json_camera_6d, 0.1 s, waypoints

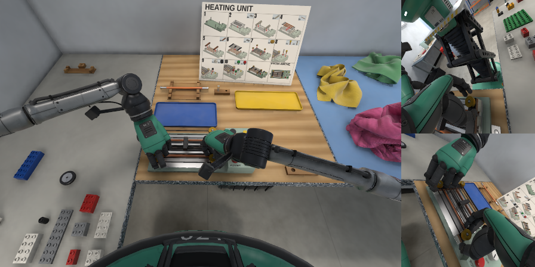R 39 74 555, -1 58 81, -51 -70 50, 37, tips 15 21 124, 24 73 125, 6 73 125, -10 40 66, -21 39 59. L -138 71 556, 1 57 82, -50 -71 49, 37, tips 15 -21 124, 24 -73 125, 6 -73 125, -10 -40 66, -21 -39 59. Base. Head 0 52. Camera 1363, 0 -57 -82
{"right": {"position": [0.039, 0.074, 0.555], "rotation": [-0.861, 0.410, -0.300, -0.508, -0.703, 0.498], "gripper": 0.037, "thumb": [0.015, 0.021, 0.124], "index": [0.024, 0.073, 0.125], "middle": [0.006, 0.073, 0.125], "ring": [-0.010, 0.040, 0.066], "little": [-0.021, 0.039, 0.059]}, "left": {"position": [-0.138, 0.071, 0.556], "rotation": [-0.863, 0.420, -0.280, -0.504, -0.708, 0.494], "gripper": 0.037, "thumb": [0.015, -0.021, 0.124], "index": [0.024, -0.073, 0.125], "middle": [0.006, -0.073, 0.125], "ring": [-0.010, -0.040, 0.066], "little": [-0.021, -0.039, 0.059]}, "base": [0.000, 0.000, 0.000], "head": [-0.001, 0.909]}

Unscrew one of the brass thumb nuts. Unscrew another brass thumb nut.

{"right": {"position": [0.038, 0.074, 0.556], "rotation": [-0.969, 0.205, -0.140, -0.248, -0.793, 0.557], "gripper": 0.037, "thumb": [0.015, 0.020, 0.124], "index": [0.024, 0.072, 0.125], "middle": [0.006, 0.073, 0.125], "ring": [-0.010, 0.040, 0.066], "little": [-0.021, 0.040, 0.059]}, "left": {"position": [-0.138, 0.071, 0.556], "rotation": [-0.967, 0.209, -0.143, -0.253, -0.796, 0.551], "gripper": 0.038, "thumb": [0.015, -0.020, 0.124], "index": [0.023, -0.072, 0.125], "middle": [0.006, -0.073, 0.124], "ring": [-0.010, -0.040, 0.066], "little": [-0.021, -0.039, 0.059]}, "base": [0.000, 0.000, 0.000], "head": [-0.002, 0.901]}
